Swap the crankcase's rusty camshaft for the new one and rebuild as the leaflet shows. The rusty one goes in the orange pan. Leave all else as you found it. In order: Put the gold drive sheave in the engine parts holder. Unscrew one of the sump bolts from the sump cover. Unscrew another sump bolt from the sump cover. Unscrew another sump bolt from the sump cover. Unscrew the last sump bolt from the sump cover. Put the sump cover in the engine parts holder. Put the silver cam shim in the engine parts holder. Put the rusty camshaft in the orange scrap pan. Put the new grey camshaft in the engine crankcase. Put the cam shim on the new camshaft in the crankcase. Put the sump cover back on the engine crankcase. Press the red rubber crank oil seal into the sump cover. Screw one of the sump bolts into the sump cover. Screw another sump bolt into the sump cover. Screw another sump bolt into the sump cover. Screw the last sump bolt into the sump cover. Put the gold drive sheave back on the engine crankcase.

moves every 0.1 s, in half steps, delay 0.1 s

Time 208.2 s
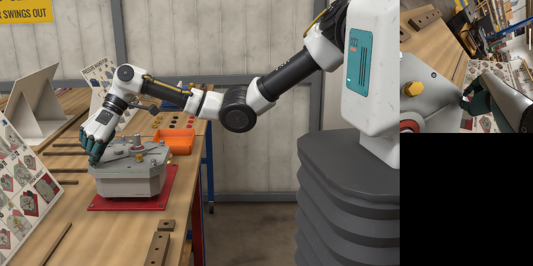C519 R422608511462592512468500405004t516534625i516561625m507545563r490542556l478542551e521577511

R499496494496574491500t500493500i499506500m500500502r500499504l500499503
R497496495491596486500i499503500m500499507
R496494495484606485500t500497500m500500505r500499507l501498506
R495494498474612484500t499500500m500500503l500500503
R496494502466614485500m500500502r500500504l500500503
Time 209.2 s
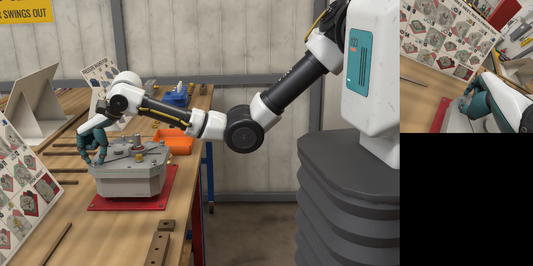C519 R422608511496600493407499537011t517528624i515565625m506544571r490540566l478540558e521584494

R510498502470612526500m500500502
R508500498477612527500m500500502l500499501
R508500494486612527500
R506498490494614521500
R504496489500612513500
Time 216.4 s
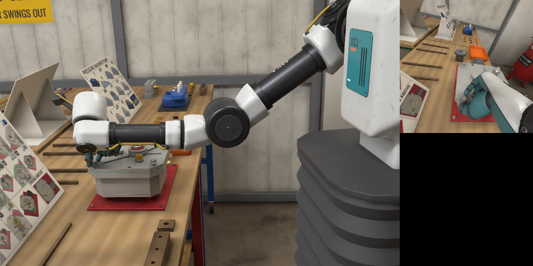C519 R422608511463592515540500592012t515528624i515565626m506544574r490540566l479539560e509573473

R501498497501496502500
Rt500504500i501494500
R504496498502496499500t499504500i500499499
R504496498500496500500t500504500i500499499
R504496498500496500500t500504500
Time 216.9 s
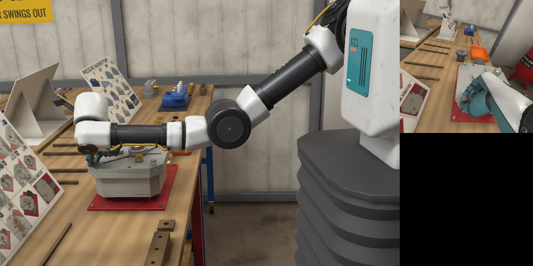C519 R422608511463592515537500593003t515534624i515561625m506544574r490540566l479539560e510574473

R504496498501494502500t500504500i500499500
R502496499501486502500t500501500
R503496501500462500500t500506498i501492498m500500499r500500499l500501499
R504496505499436498500t501512495i502486495m500500497r500500497l501500497
R503496507501410493500t501515494i503482493l501500497
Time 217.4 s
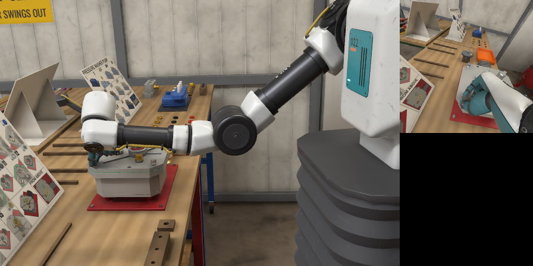C519 R422608511461592508520500598001t515537624i515561626m506544574r490540565l478539559e513578474

R501494506503392488500i503484494m500500497r500500497l501501497
R498492505508382480500t502515494i503484494m500500497r500500497l501501497
R495492503513384476500m500500497
R493492499523386473500m500500497r500500497l500500498
R493492495530388474500
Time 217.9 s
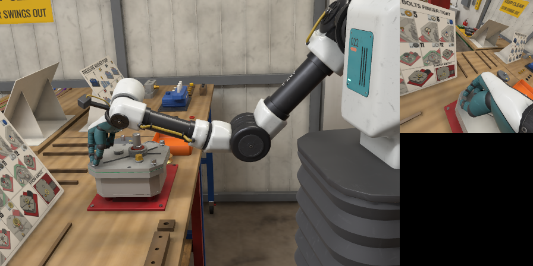C519 R422608512481597484435500576000t516536624i516559625m506544569r490540561l479540555e523587488

R496492491537390480500t501516495m500500497r500501497l500500498
R497494490541390484500
R502494490546390493500m500500497r500501498l500501498
R505496491545388501500
R507496492540386509500m500501497r500501499
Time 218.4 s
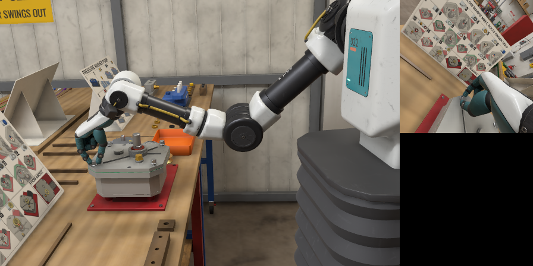C519 R422608511497599514401500484000t515536624i516559625m507544564r490541557l478541552e521583496

R510498493535384517500
R510498497527386520500
R509498500519390517500t503517494i502486495r499501499l500501499
R507496501511402513500
R505496502504424509500
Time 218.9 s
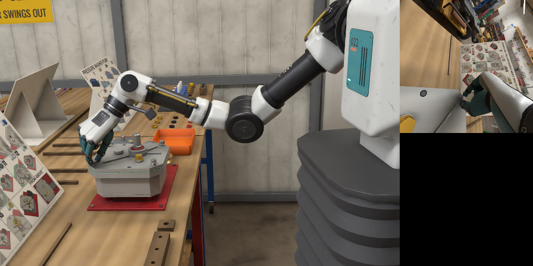C519 R422608511468593521446501416001t515536624i516559625m507545562r490542556l478542551e523582506

R504496500500450504500
R504496498499476503500
hold
hold
Rt501514495i502488496
Rt501506498i501495498
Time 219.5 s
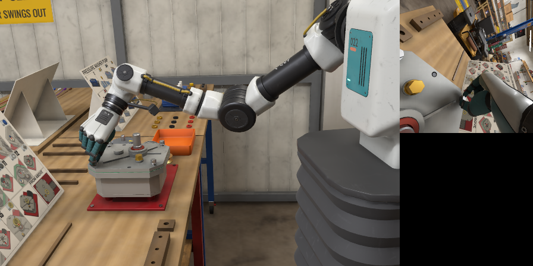C519 R422608512461591510474500403001t516536624i516559625m507545562r490543556l478542550e520576511

R503496496500508500500t500499500i500501500
R502496495501522497500t500497500i499503500
R502496495499548494500t500496500i499505500
R499496494497574493500t500496500
R497496495489594487500t500496500i500501500m500500501r500500501l500500501
R496494495483606484500i500501500m500499505r500499504l500498504
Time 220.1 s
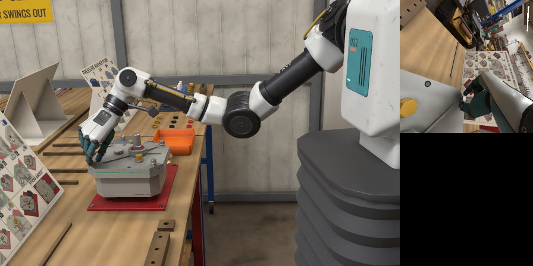C519 R422608511471593521441500419009t516531624i516564625m507545562r490543556l478542551e523582505

R495494498474612484500m500499504l501497504
R496494500467614487500t501499500m500499507r501497504l501498505
R498494505461614492500r500499505l500500503
R500494509456614497500m500500505l500500503
R503496507456614506500t499500500m500499503r500501503
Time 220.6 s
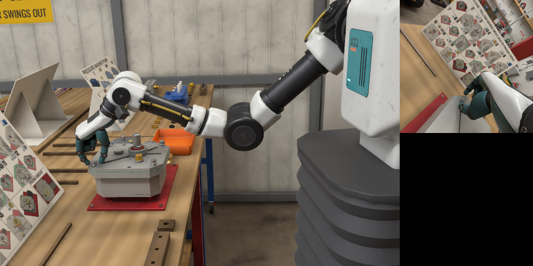C519 R422608511498599511401499490010t516529624i516565625m507544570r490540562l478539556e521584496

R505496506458614514500i499500500m499500502r500500502l501500502
R509498500462614523500m499500502r500500502
R511498499468614526500l501500501
R509500496478614528500
R508500494488614526500
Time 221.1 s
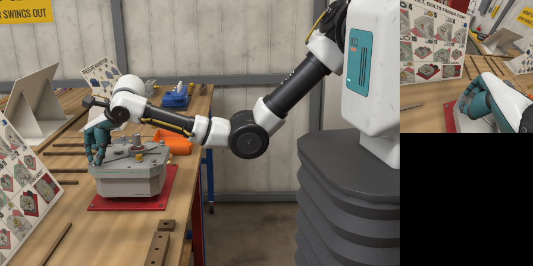C519 R422607512481597484434500575010t515528624i515565625m506543574r490541566l479539559e523587490

R506498490496612520500
R504496489500610513500
R499496489501598506500
R498496492501578502500
R502494495500546500500
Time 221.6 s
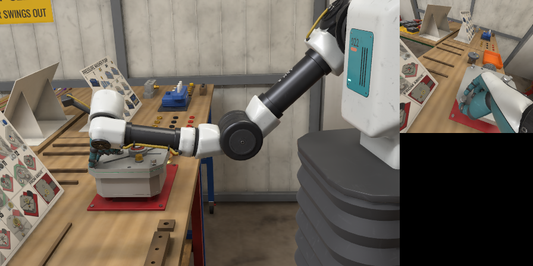C519 R422608511460591508520500598010t515529624i515565625m506543574r490541566l479539559e515580475

hold
R504496500499504498500
R504496498
hold
hold
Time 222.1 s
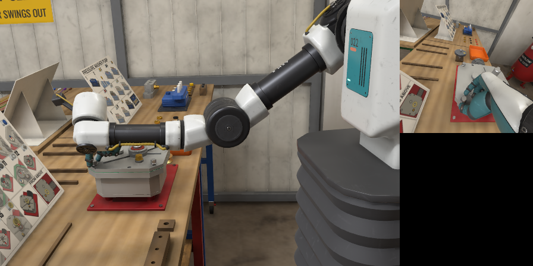C519 R422608511463592516540500592010t515529624i515565625m506543574r490541566l479539559e509572473

hold
R502496499500498500500t500505500i500496500
R502496499501496502500
Rt500505500i500496500
R504496498500496500500t500504500i500496500
R504496498500496500500t500504500i500496500
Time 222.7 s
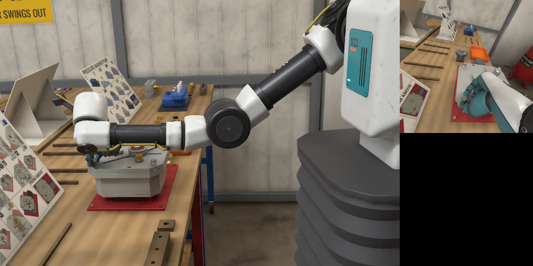C519 R422608511463591515538500592003t515534624i515562625m506543574r490541566l479539559e510573473

R504498498500496500500t500504500i500501500
R504496498501494502500t500502499i500496499
R502496499500486500500t501508497i502490497m500500498r500500498l500500499
R504498503500462500500t501514494i503483494m500500497r500500497l500500497
R504496503500436500500t501516494i503483493m500500497
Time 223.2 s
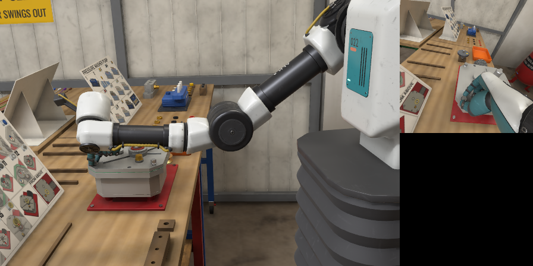C519 R422608511462592513533500594001t515536624i516560626m506543574r490541565l479539559e511575474

R503496505500408496500i503483494m500500497r500500497l501501497
R501494506503392488500m500500497r500500497
R498494505507384479500m500500497l501501498
R495494503515384475500m500500497r500500497l500500498
R493494499523386473500
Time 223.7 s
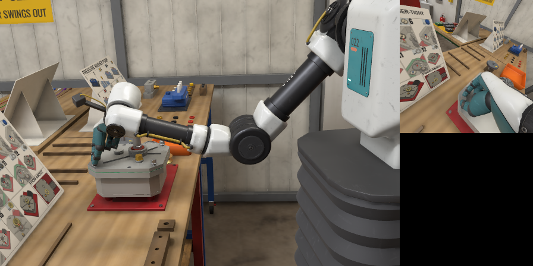C519 R422608512473595486452500588000t515536624i517559625m506544568r490541560l479540554e523587488

R495494494530388474500t502516494m500500497r500501497l500500498
R496494491537390480500
R497496490541390484500m500500497l500501498
R502496490546388493500m500501498r500501499
R504496489547386501500
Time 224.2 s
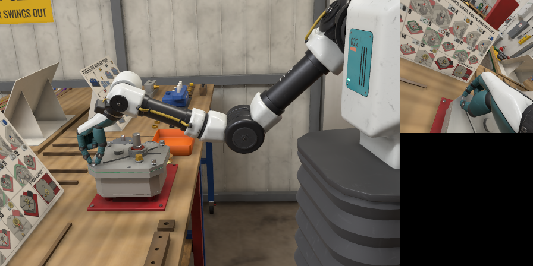C519 R422607512500600503401499512000t514536624i517558625m506544564r490541557l478541552e521583495

R507498492543386510500
R511498495536384516500t504517494m500500499r499501499l500501500
R510498497527386518500
R509498500519392515500
R508498503511404513500
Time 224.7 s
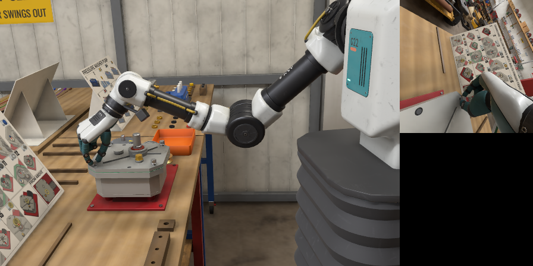C519 R422607511474594523433500425001t516536624i517558625m506545563r490543556l478542551e523581506

R505498502504426509500
R504498500500452504500
R504496498499476503500
R504496498500492500500
hold
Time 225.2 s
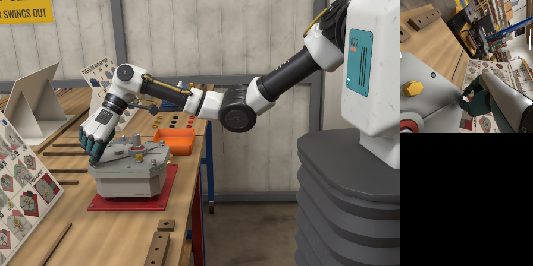C519 R422607512460591511474500403001t517536624i517558625m506545563r490543556l478542551e520576511

hold
Rt501510497i501491497
Rt500502500i500498500
R503498496500508500500t500498500i500502500
R503498496500520500500t500497500i500504500
R500498496498548496500t500495500i500505500m500500502r500499501l500499501
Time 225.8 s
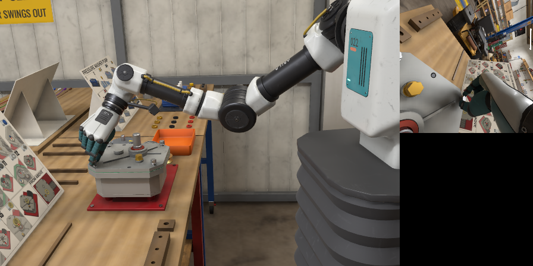C519 R422608511462592513468500405004t516533624i517561626m506545563r490543556l478542551e521577510

R497494495497574493500t500495500i499505500r500498504l500500503
R497494493489596487500t499496500m500499507l500499504
R495494494483608484500i499501500m500499504r500499507l501498506
R495494498474612484500i499500500m500498505l501498504
R494492501466612485500m500499504r500500504l500500502
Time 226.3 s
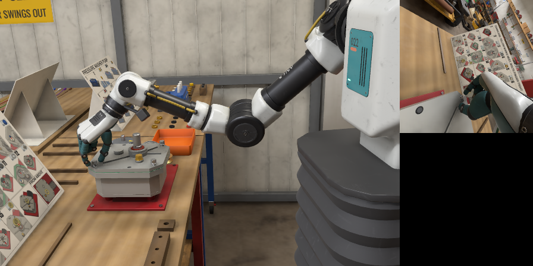C519 R422608511485596523416500446011t513528624i516566626m506543568r490540563l478540557e523583502

R499494503460614491500r500500502l500500501
R502494504457614499500m500500502
R504494505457614508500m500501502l501499502
R507496505456614515500l501500501
R508498503462614523500l501500501
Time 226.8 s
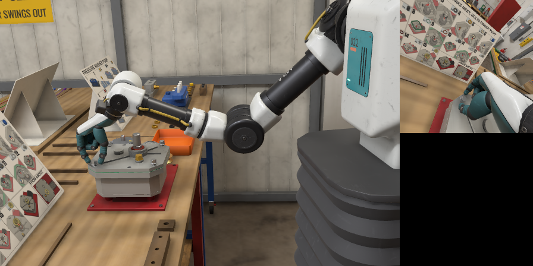C519 R422607512494599490411499546011t515528624i515566626m506543573r490540566l479539559e522585493

R509500500468614526500m500501501
R509498496478612528500
R507498492486612527500
R506498490494614521500
R504498489500610513500
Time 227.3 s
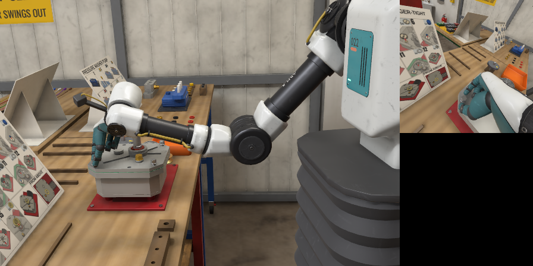C519 R422608512464593491477500597012t515528624i515566626m506544574r490540566l479539560e523587483

R500496491501596506500
R498494492500578500500
R500494496499546498500
R504494498501520497500
hold
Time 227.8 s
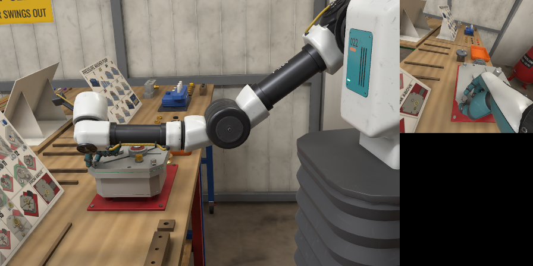C519 R422608511463592515539500592012t515528624i515566626m506544574r490540566l479539560e510573473

R504494498500500500500
R503496496
hold
Rt500505500i500494500
R501496497500498500500
